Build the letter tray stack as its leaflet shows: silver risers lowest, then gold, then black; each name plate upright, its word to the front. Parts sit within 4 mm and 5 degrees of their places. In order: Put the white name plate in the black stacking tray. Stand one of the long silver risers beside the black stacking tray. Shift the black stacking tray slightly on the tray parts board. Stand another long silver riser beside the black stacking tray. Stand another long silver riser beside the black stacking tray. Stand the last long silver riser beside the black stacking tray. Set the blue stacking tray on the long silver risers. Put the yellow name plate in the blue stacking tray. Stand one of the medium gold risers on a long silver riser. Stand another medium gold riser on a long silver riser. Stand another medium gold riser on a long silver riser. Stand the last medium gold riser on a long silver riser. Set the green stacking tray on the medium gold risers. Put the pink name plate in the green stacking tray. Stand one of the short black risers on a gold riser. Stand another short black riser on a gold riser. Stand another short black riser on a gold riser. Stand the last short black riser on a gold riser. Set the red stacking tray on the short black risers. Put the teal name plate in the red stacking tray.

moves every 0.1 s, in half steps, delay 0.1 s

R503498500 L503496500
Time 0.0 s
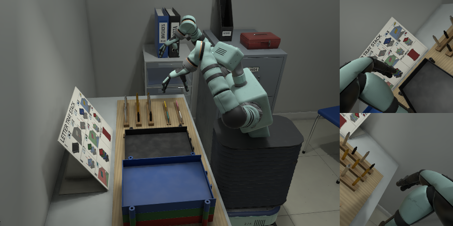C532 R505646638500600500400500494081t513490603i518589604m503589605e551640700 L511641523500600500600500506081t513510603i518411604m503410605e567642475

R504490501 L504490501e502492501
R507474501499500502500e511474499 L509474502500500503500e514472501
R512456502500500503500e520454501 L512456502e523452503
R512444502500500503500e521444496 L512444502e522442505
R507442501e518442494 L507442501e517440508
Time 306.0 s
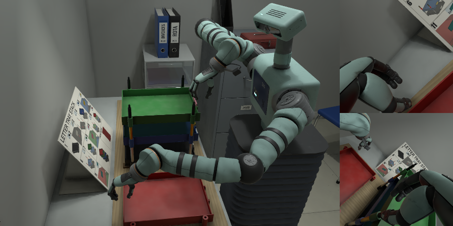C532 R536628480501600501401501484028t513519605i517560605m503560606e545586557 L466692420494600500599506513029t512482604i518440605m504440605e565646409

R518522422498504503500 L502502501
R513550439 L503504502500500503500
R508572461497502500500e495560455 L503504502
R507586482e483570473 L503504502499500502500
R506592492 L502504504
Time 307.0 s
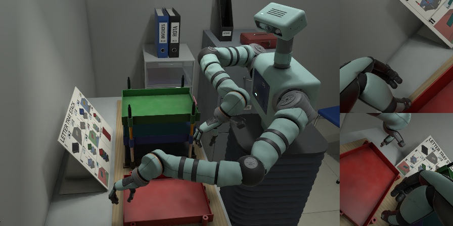C532 R539668462500600501401500487028t513519605i517560605m503560606e546609537 L466696420490600500599510513029t512482604i518440605m504440605e566648409

R502586497
R501576496 L502498504499500502500
R502568497e503562492
R504558498e502562497 L503498502
R502548497e505554497
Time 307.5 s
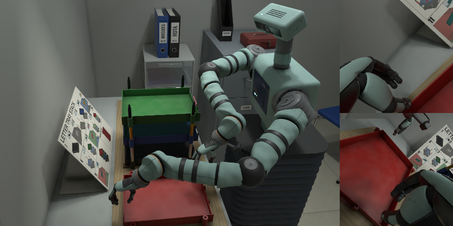C532 R539691460500600501401500487028t513519605i517560605m503560606e547624533 L466697420490599499599510513029t512482604i518440605m504440605e566649409

R501538496e507546498 L503498502
R501528498e506538499
R502516501e504524501 L503498502500500503500
R503508502e503510500
Re503504500 L502496501500500500500
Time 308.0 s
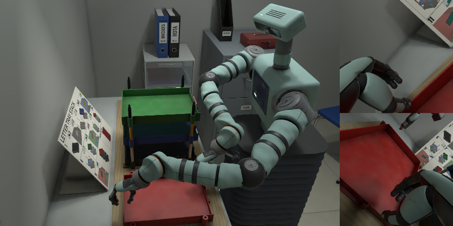C532 R539700459500600500401500487028t513519605i517560605m503560606e548635532 L466697420489599499599511513029t512482604i518440605m504440605e566650408

hold
L502496504
hold
R502498501 L503498502
R502502501 L503502502
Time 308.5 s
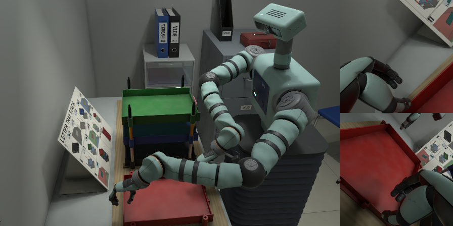C532 R539701459500600500401500487028t513519605i517560605m503560606e548636532 L466698420489599499599511513029t512482604i518440605m504440605e566650409

R500506503 L503506502
R500508503 L503506502
R503508502 L502506504
R503508502 L503508502
R500508503 L502508501
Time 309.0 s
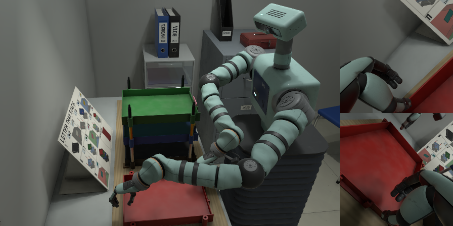C532 R539704459500600500401500487028t513519605i517560605m503560606e549638532 L466701420489599500599511513029t512482604i518440605m504440605e566651409

R500506503 L502508501
R502506504 L503508502
R502508504 L503506502
R500508503 L503506502
R500506503e503520502 L503508502
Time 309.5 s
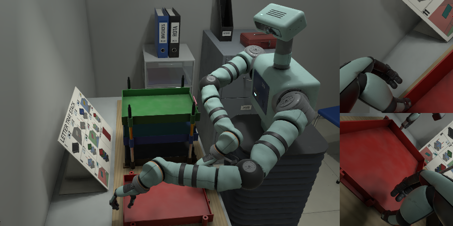C532 R539706459500600500401500487028t513519605i517560605m503560606e549639532 L466704420489599499599511513029t512482604i518440605m504440605e566652410

R503506502 L502508501
R503508502 L500508503
R503508502 L502506504
R503508502e503518502 L503506502
R503508502e505520504 L503506502
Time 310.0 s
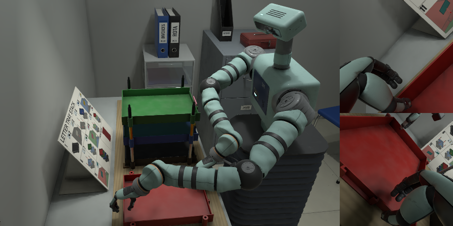C532 R539710459500600500401500487028t513519605i517560605m503560606e550644533 L465707420489599499599511513029t512482604i518440605m504440605e566654411

R503508502e506516502 L503506502
R502508501e506516502 L503506502
R502508501e506518502 L503506502
R503506502e505518504 L500504503
R502502504e503514502 L500500503
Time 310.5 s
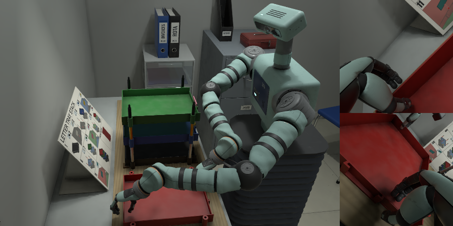C532 R539712459500600500401500487028t513519605i517560605m503560606e551647533 L466710420489599499599511513029t512482604i518440605m504440605e566655412

hold
hold
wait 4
L502496504
hold
hold
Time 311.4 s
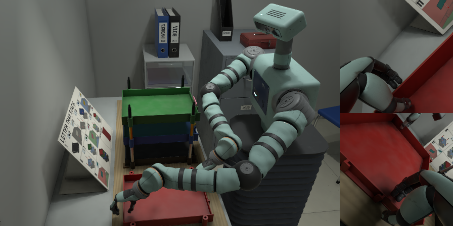C532 R539713459500600500401500487028t513519605i517560605m503560606e551649534 L465710420489599499599511513029t512482604i518440605m504440605e565655412

Rt500502500i500498500m500497500 Lt501497500i500502500m500502500
Rt500505500i500495500m500494500 Lt501495500i500505500m500504500
L503496502t500495500m500504500
Rt500505500i500495500m500494500 Lt500495500i500505500m500504500
Rt500504500i500495500m500494500 Lt500496500i500505500m500504500
Rt500504500i500495500m500494500 Lt500496500i500505500m500504500
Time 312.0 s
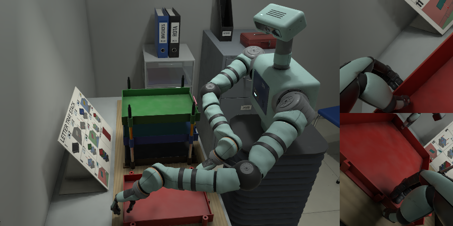C532 R539713459500600500401500487017t513524605i517554605m503553606e551649534 L465710420489599499599511513018t513476604i517446605m504445605e565655412

Rt500504500i500495500m500494500 Lt500496500i500505500m500504500
Rt500505500i500495500m500494500 Lt500496500i500505500m500505500
Rt500505500i500495500m500494500 Lt500496500i500505500m500505500
Rt500505500i500495500m500495499 Lt500495500i500505500m500505500
Rt500505500i500494500m500498499 Lt500495500i500506500m500505500
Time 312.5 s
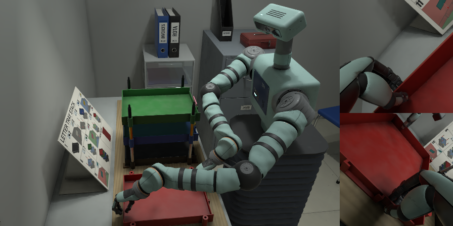C532 R539713459500600500401500487003t513531605i517547605m503545606e551649534 L465710420489599499599511513006t513470605i518453606m504452605e565655412

Rt500501500i500496500m500498499 Lt500495500m500505500
Rt501508497i500496498m500496498 Lt500499499i500503499m500501500
R502498501t501515494i499491495m501493497 L503496502t501492497i500506497m500501499
Rt502520491i499489494m501491496 Lt501484493i499510495m500503497
Lt502478491i499512494m500505497
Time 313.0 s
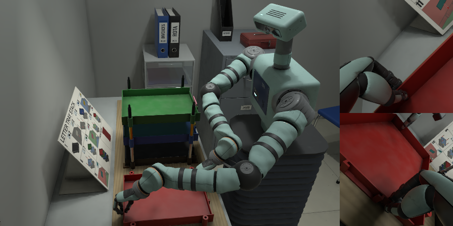C532 R539713459500600500401500487000t513532605i517543606m503543605e551649533 L465710420489599499599511513000t513468605i518457606m504455605e565655412

Rt503521491i500489494m500491496 Lt502479491i499512494
hold
Ri500489495 Lt502480491
Li493512493
hold
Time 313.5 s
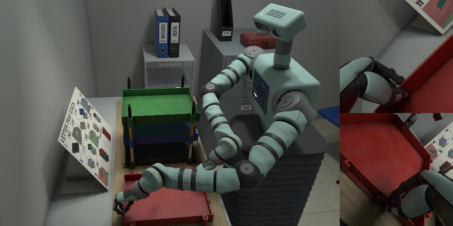C532 R539713459500600500401500487000t513532604i518543605m501542606e551649533 L465710420489599499599511513000t515467604i524457605m503456604e565655412

hold
hold
Li493514493
hold
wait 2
Lt503482492i499514494
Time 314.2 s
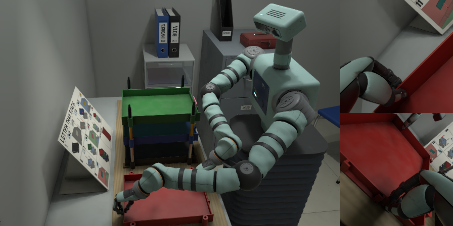C532 R539713459500600500401500487000t513533604i518543605m501543606e551649533 L465710420489599499599511513000t513466604i517456605m503456604e566655412

hold
hold
Li495515492
hold
hold
